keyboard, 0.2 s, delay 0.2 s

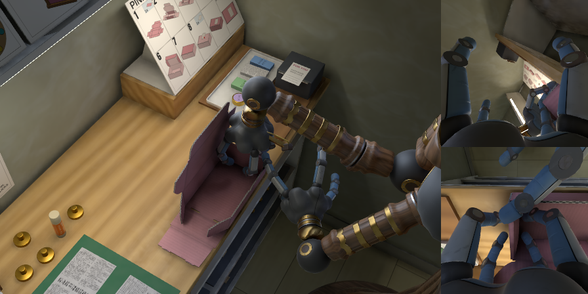R 105 1152 927, -6 99 9, -97 -4 -26, 52, tips 0 -36 179, 36 0 179, 0 36 179, -35 0 179. L 266 1148 892, 0 7 100, -36 93 -6, 195, tips 0 110 179, 110 0 179, 0 -110 179, -110 0 179. Base. Camera 1983, 3 77 64, 100 -4 0

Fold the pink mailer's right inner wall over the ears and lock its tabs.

R> a3 r13 s2 k4 j2
